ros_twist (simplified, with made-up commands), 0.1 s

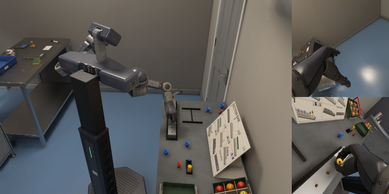R 352 -300 932, 0 0 -100, -63 -78 0, 17, tips 14 30 124, 24 63 126, 6 62 125, -10 43 56, -22 42 51. L 426 451 1184, 0 -1 -100, -82 -57 0, 96, tips 15 12 123, 21 -106 124, 4 -106 125, -13 -107 122, -28 -104 102. Base. Camera -813 -926 2023, 67 49 -56, 58 -81 -2

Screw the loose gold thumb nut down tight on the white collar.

right_twist: {linear: {x: -0.010, y: 0.000, z: 0.008}, angular: {x: -0.01, y: 0.09, z: -2.11}}
right_gripper: {position: 0.002}
right_thumb: {thumb_x: 0.000, thumb_y: 0.000, thumb_z: 0.000}
right_index: {index_x: 0.000, index_y: 0.000, index_z: 0.000}
right_middle: {middle_x: 0.000, middle_y: 0.000, middle_z: 0.000}
right_ring: {ring_x: 0.000, ring_y: 0.000, ring_z: 0.000}
right_little: {little_x: 0.000, little_y: 0.000, little_z: 0.000}
left_twist: {linear: {x: 0.000, y: 0.000, z: 0.000}, angular: {x: 0.00, y: 0.00, z: 0.00}}
left_gripper: {position: 0.096}
left_thumb: {thumb_x: 0.000, thumb_y: 0.000, thumb_z: 0.000}
left_index: {index_x: 0.000, index_y: 0.000, index_z: 0.000}
left_middle: {middle_x: 0.000, middle_y: 0.000, middle_z: 0.000}
left_ring: {ring_x: 0.000, ring_y: 0.000, ring_z: 0.000}
left_little: {little_x: 0.000, little_y: 0.000, little_z: 0.000}
cmd_vel: {linear: {x: 0.000, y: 0.000}, angular: {z: 0.00}}
